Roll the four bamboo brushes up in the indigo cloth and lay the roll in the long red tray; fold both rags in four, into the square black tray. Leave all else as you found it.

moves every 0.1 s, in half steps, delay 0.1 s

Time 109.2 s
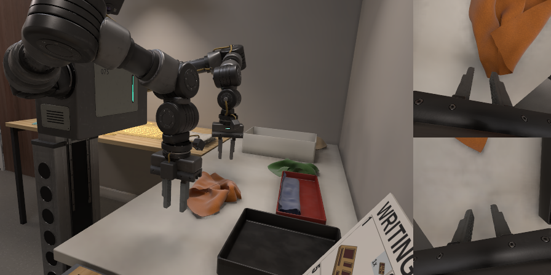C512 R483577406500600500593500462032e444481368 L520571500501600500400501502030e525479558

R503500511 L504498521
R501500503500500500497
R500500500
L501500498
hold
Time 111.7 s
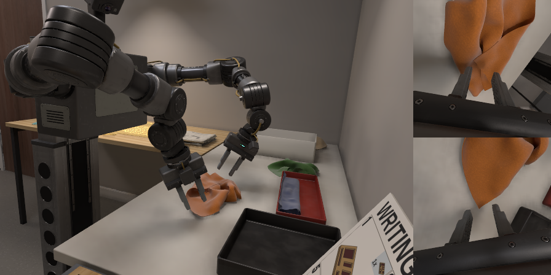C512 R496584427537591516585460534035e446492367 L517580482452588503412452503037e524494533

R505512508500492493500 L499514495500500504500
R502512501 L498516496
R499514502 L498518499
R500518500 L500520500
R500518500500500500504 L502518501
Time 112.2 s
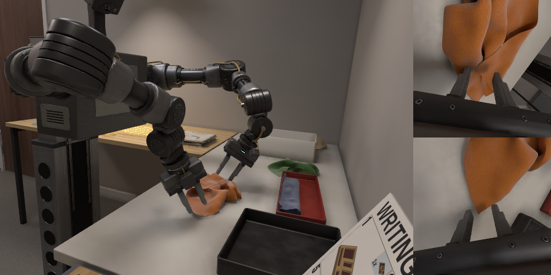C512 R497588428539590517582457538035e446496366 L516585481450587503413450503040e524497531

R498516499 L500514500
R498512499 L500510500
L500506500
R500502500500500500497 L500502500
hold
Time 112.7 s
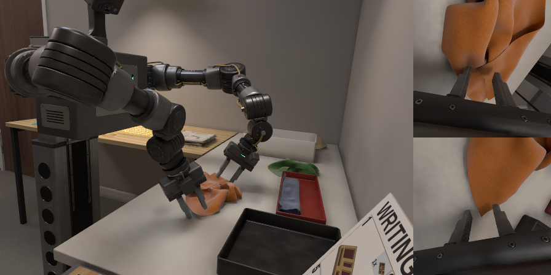C512 R496590428539590518582457538039e446498366 L517587481450587503413450503040e524499530

hold
hold
hold
R502500501500500500497 L496500500500500500497
R505502503500500500494 L491502499500500500494
R507502504 L488502500
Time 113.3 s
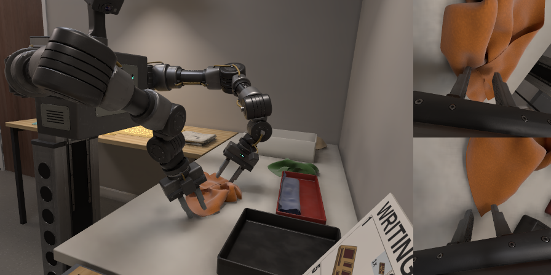C512 R497591428539590518582457537030e446499366 L516587481451587503413450503039e524499531

R509502505500500500497 L488502500500498500492
R509502505 L488502500
R507504504500500500497 L488502500500500500497e502494504
R505504503 L490502501
R503502502500500500494 L493502500500500500493
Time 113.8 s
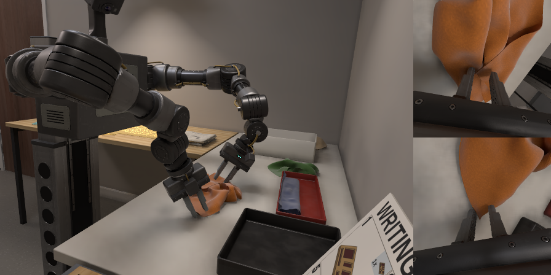C512 R499591430539590518582457538024e448499367 L513588481451587503413451503028e524499532

R503504502
R502504501500500500494 L502502501499500502493
R498504499
R498504499500500500496 L502502501500500500494
R497504498
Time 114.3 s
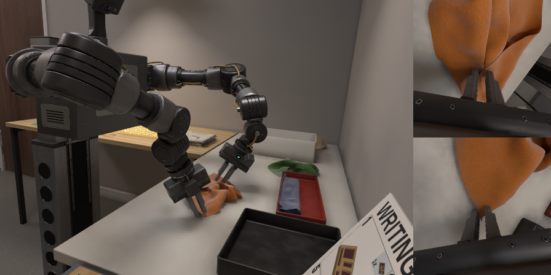C512 R499592430539590517582457538006e448500368 L513588481450587502413450503006e524499532

R497502501 L502502501
L502500501
hold
R497502501500500500495 L500500500500500500495
L500500500
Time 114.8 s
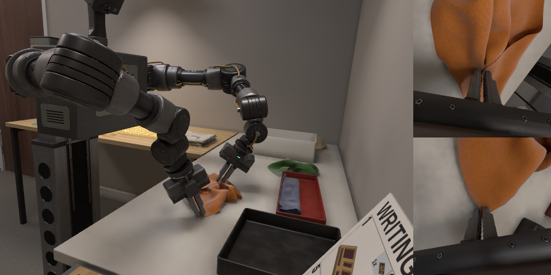C512 R499593430539590517582457538002e448500368 L513589481450587502413450502002e524499532

hold
hold
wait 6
R498490499500506500500 L501492503498502496500
R498480499501512503500 L501484503492504493500
R498470499501516503500 L500474504489504491500
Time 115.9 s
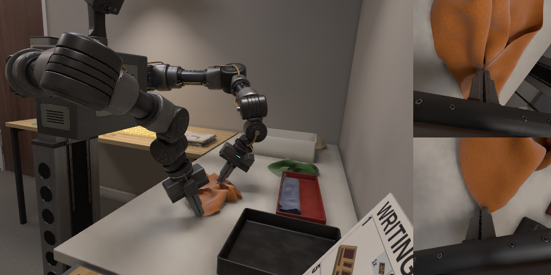C512 R498591429539591516584457534002e448498368 L513587481453588501412453505002e525498535

R496468500501518503500 L499472506487504490500
R496466500501520503500e507462511 L498470508487506490500
R496464500501522503500e510460515 L499466506486508489500
R496462500502524501500e510462518 L500464507485508486500
R498460499502526501500e509460517 L502464508485506486500
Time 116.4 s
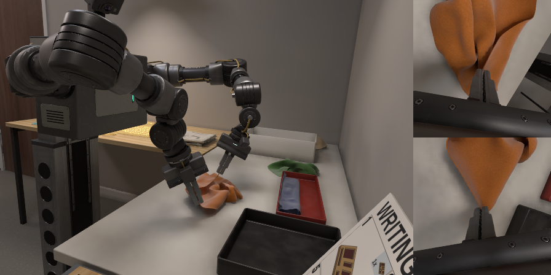C512 R497582429540591510589459517002e450489371 L513579483462592492408463515002e526492546

R498460499503528502500 L505462508485508486500
R500460500503528502500 L506462509483508485500
R502456497502528501500 L509460508484510483500
R505452496502528501500 L512456507483510482500
R508448495502526501500 L515452507484510481500
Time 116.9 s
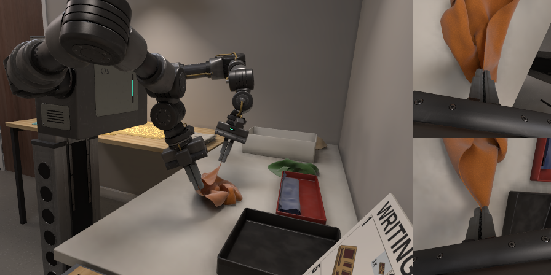C512 R498570428541591502591460493002e451479376 L515568485474595481406480527002e526485558

R510446495501526498500 L515450509484508481500
R511444493501524498500 L516446508486508480500
R511442493502522497500e488448516 L519444504486508480500
R511442493502520497500 L518442501488508481500
R511442493501518498500 L517442499488506481500e485462528
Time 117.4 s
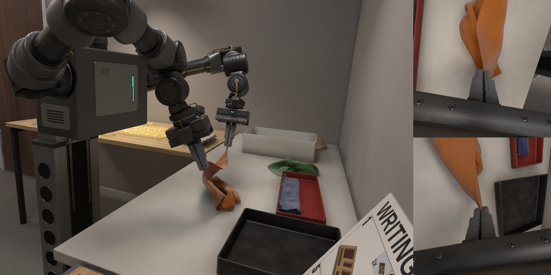C512 R500555426542590495587458473002e449466380 L520554487490595470406501535002e523477569

R515438495499514497500 L520442498489506479500
R515438495499510497500 L521442496489504479500
R515438495500506496500 L521440496491502480500
R514438492499504495500 L520440494492502481500
R514440492 L520440491492500481500
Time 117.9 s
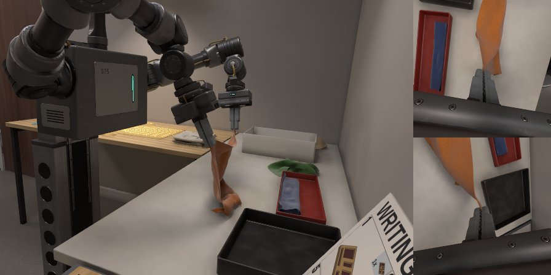C512 R504539425544589491583455466002e445456382 L525538486505592461410521537002e520468574

R516444493498500496500 L520444491492500481500
R515444495e479468508 L520446494494500482500
R515444495498500496500 L520448494493500484500
R515448495498500496500 L519450492493500484500e484472507
R515450495 L519452492493500484500e484472507
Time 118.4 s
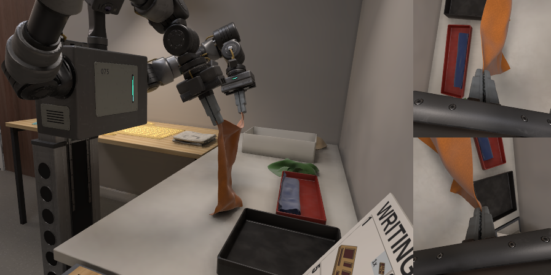C512 R508524423547588489581452467002e440448384 L530524484519588456414537536002e516461576

R513456494499500497500 L516456493494500487500
R513460494500500496500 L514460492496500488500
R510464495 L514464492495500490500
R509466496499500497500 L514468492496500491500
R507472497e489482510 L510472495496500491500
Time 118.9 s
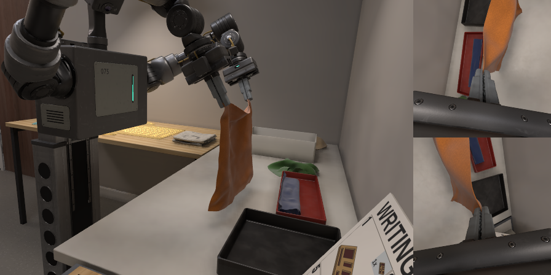C512 R511514422549586489580450467002e437445385 L534514482528583452418547534002e513457577

R505480499498500499500e488480512 L507478497497500493500
R504488498e492486509 L503488499
hold
hold
hold
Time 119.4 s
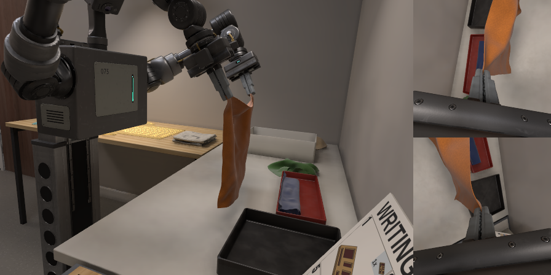C512 R512511421549586488580450467002e435442387 L535511481530582451420550533002e513455577

hold
hold
hold
hold
hold
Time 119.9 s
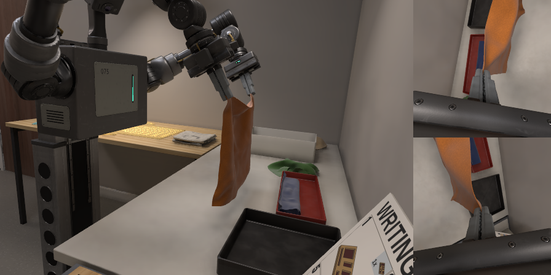C512 R512511421549586488580450467002e435442387 L535511481530582451420550533002e513455577

hold
hold
hold
hold
hold
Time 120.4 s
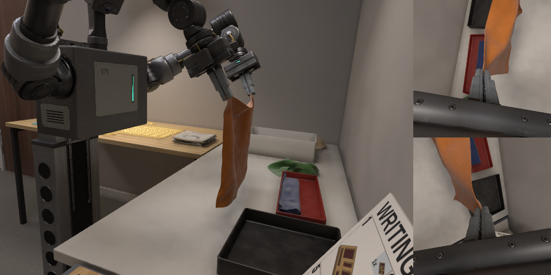C512 R512511421549586488580450467002e435442387 L535511481530582451420550533002e513455577

hold
hold
hold
hold
hold
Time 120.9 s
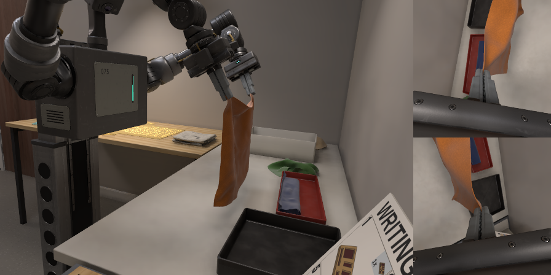C512 R512511421549586488580450467002e435442387 L535511481530582451420550533002e513455577

hold
hold
hold
R508504495 L511504497
R517510491502500501500 L522510495501500503500
R526516488502500504500 L530514490502500504500
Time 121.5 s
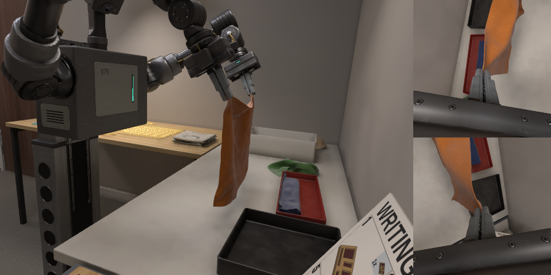C512 R513512421549586488580450468002e436443386 L536512481530582451420550533002e513456576

R530518485501500505500 L533518487502500504500
R531518484501502505500 L533518487502500504500
R527518486502502504500 L530520490501498505500
R520520491504500505500 L523520493501498505500
R513520494503500507500 L515520495503500507500
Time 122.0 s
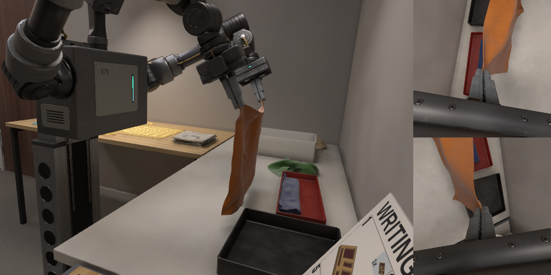C512 R520517417545589490582454466002e441447387 L545516478526584453417545534002e516460571

R501520498503500507500 L502520501503500507500
R492520502501500505500 L490518505503500507500
R480520506503500507500 L479520511503500507500
R472522511503500507500 L471522513503500507500e499502509
R466526514504500509500 L468524514502500508500
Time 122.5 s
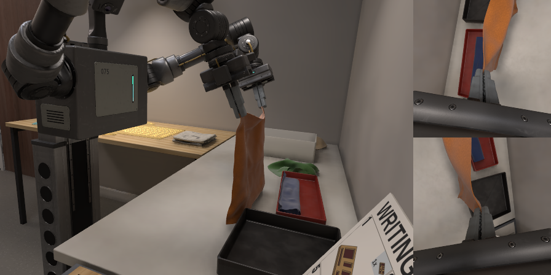C512 R519522417540592493585460465002e443450386 L543522479521587455415539535002e517462571

R466526514504500509500 L466524514504500509500
R466528514504500509500 L465528516504500509500
R466530514504500509500e500506493 L464530513504500509500
R463534515504500509500e500506493 L461532514504500509500
R459534517504500509500 L460534516504500509500
